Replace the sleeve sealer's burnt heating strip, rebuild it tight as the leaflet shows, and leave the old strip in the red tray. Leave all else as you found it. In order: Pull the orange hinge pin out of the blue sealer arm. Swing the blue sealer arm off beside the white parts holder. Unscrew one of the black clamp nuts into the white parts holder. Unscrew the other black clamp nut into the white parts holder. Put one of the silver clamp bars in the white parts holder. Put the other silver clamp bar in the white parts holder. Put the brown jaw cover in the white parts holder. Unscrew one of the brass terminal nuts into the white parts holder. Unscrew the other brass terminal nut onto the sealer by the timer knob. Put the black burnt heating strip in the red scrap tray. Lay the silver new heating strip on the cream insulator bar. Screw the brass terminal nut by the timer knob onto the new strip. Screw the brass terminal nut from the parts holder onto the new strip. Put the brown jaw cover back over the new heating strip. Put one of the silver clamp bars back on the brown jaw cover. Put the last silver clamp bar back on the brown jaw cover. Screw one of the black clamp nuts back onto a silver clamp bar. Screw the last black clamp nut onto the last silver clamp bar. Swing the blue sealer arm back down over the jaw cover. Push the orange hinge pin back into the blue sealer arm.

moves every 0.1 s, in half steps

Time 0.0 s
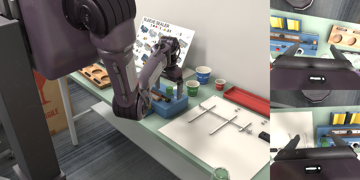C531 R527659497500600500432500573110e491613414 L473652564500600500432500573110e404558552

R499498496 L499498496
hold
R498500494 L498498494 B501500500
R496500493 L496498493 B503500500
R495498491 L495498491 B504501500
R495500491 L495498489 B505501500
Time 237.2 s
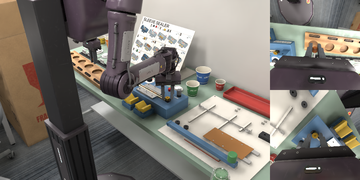C531 R529678517500600500400500501029e480611441 L436660586500600500436500577017e376551605

hold
hold
hold
R499500498500498500471
hold
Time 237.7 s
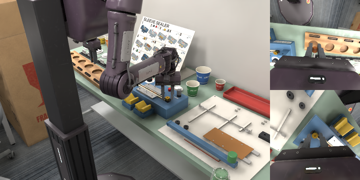C531 R529678517500600500400500505029e480611441 L436660586500600500436500577017e376551605

hold
hold
hold
hold
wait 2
R499498496499482498500
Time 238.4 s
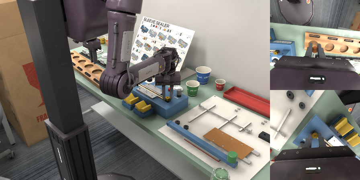C531 R529678517500600500400500505021e480611441 L436660586500600500436500577017e376551605

R499498496499460498500
R499498496500442500500
R497498497500430500500
R497498497500426500500
R496498495500426500500
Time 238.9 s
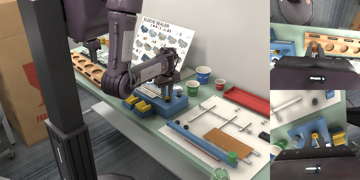C531 R528678517500600500409501458021e482611441 L436660586500600500436500577017e376551605

R496498495500426500500
R498498494500426500500
R498498494500424500500
R498498494500426500500
R498498494500438500500
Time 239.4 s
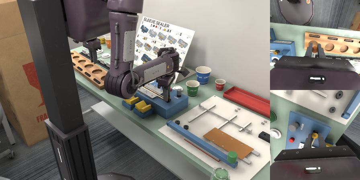C531 R527678516500600501466501406021e484612442 L437660586500600500436500577017e376551605

R499498496500454500500
R499498496500474500500
hold
hold
R499498496500502500515
R499498496500500500508
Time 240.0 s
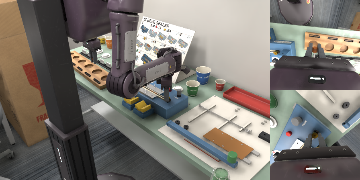C531 R527678516500600501488501401021e485612443 L436660586500600500436500577017e376551605

hold
hold
hold
hold
hold
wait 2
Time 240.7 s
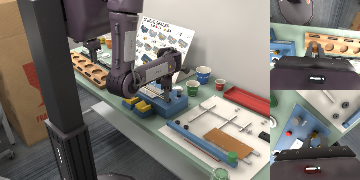C531 R527678516500600500488500401029e485612443 L436660586500600500436500577017e376551605

R499498498500524500500
R500498500500552500500
R500500500500572500500
R502500501500586500500
R502500501500592500500
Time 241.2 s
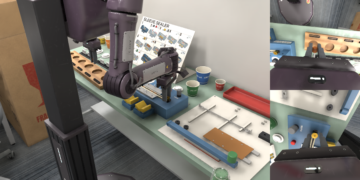C531 R528678516500600500440500420029e483612442 L436660586500600500436500577017e376551605

R502500499499592498500
R502500499499592498500
R504498499502590499500
R501498498502576499500
R501498498500558500500
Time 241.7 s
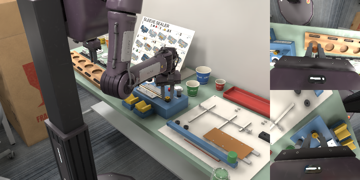C531 R528678517500600500400500491029e481611441 L436660586500600500436500577017e376551605

R501500498500532500500
hold
hold
hold
R499498498500500500471
hold
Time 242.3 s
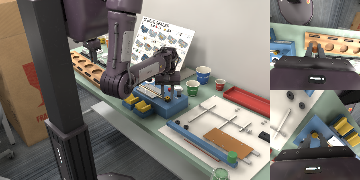C531 R529677517500600500400500506029e481611441 L436660586500600500436500577017e376551605

hold
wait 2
R499500496
hold
hold
R499500496500480500500
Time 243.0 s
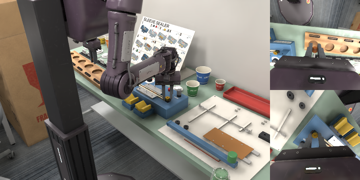C531 R529677517500600500400500506021e481611441 L436660586500600500436500577017e376551605

R497500497500460500500
R497500497500442500500
R497500497500430500500
R496502495500426500500
R496502495500426500500
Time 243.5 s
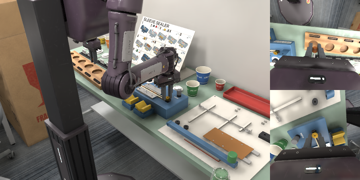C531 R528677517501600500412501452021e482611441 L436660586500600500436500577017e376551605

R496502495500426500500
R496502495500426500500
R496502493500424500500
R498502492500426500500
R498502494500438500500e507502502
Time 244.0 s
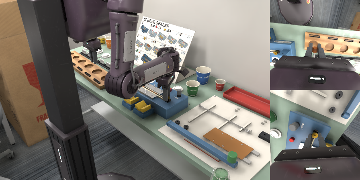C531 R527677516500600500466501406021e484612442 L437660586500600500436500577017e376551605

R498502494500454500500
R498502494500474500500
hold
hold
hold
R499502496500500500514
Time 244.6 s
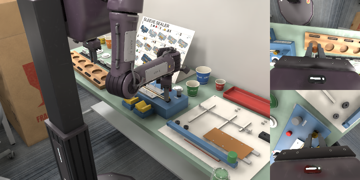C531 R527677516500600500488501401021e485612442 L436660586500600500436500577017e376551605

R499502496500500500508
hold
hold
R499500498500502500500
R499498498
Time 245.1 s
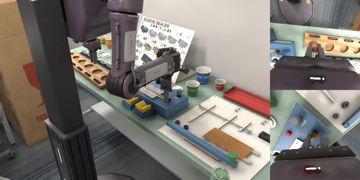C531 R527678516500600500488500401029e485612442 L436660586500600500436500577017e376551605

hold
hold
hold
R501500498500524500500
R501500498500550500500
R500498500500572500500
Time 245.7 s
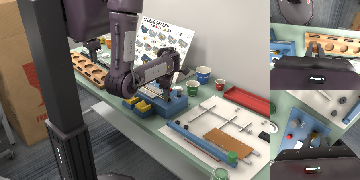C531 R527678516500600500475500403029e484612442 L436660586500600500436500577017e376551605

R501498502502586499500
R502498501502592499500
R504500499500592500500
R504500499500592500500
R504500501500590500500
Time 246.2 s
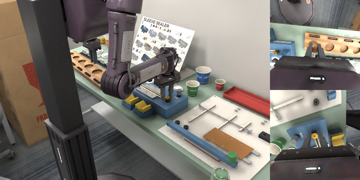C531 R528678516500600500408500461029e481611441 L436660586500600500436500577017e376551605

R502498499500578500500
R501498498500560500500
R501500498499532498500
hold
hold
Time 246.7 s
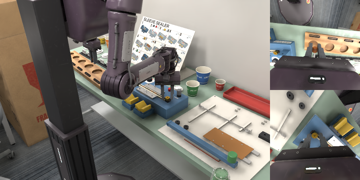C531 R528678517501600499400501506029e481611440 L436660586500600500436500577017e376551605

hold
R501498496502500499471
hold
hold
R499500498
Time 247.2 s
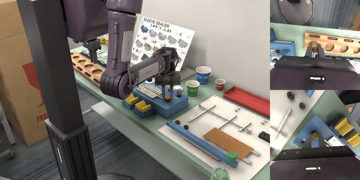C531 R529677516501600500400501506021e481611440 L436660586500600500436500577017e376551605

hold
hold
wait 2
R499500498500480500500
R499500498500458500500
R498500499500442500500
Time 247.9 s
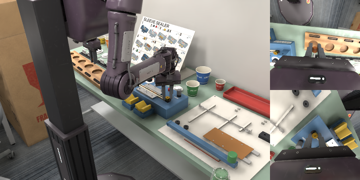C531 R528677516501600500401501485021e481611440 L436660586500600500436500577017e376551605

R498500499500432500500
R497500497500426500500
R497500497500424500500
R497500497498424501500
R496500495498426501500
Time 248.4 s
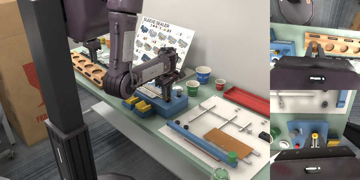C531 R528677516501600500435500424021e483611441 L437660586500600500436500577017e376551605

R496500495500426500500
R496500495501428502500
R496500495501438502500
R496502495500452500500
R496502495500474500500
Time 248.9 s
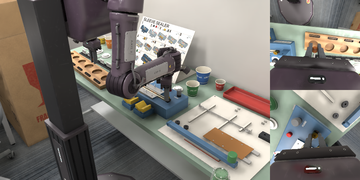C531 R528677516501600500487500401021e485612442 L437660586500600500436500577017e376551605

hold
hold
R499500498500500500500 L499494498
hold
hold
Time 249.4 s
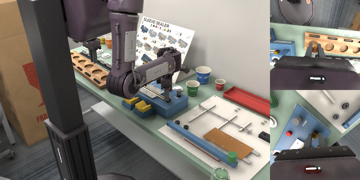C531 R528677516501600500489500401021e485612442 L436660586500600500436500577017e375551605

L501498498
R499500498500500500500 L501494498
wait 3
R499500498500500500514
R499500498500500500508
hold
